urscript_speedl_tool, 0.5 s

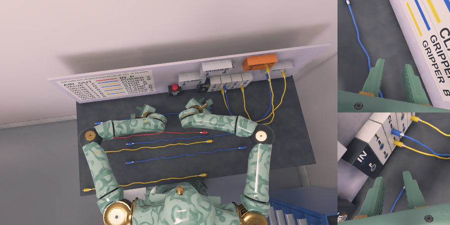R 179 1120 310, 46 72 53, 75 1 -66, 30. L -168 1187 282, -55 72 43, 42 -21 89, 30. Base. Camera 1305, 0 97 23, 100 0 0

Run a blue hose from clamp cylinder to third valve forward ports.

speedl(in_tool([-0.110, -0.009, 0.106, -0.52, 0.00, 0.53]), a=5) # right
rq_move(186) # right
speedl(in_tool([0.120, -0.149, 0.149, 0.59, 0.10, -0.22]), a=5) # left
rq_move(186) # left
set_base([0.000, 0.000, 0.000])
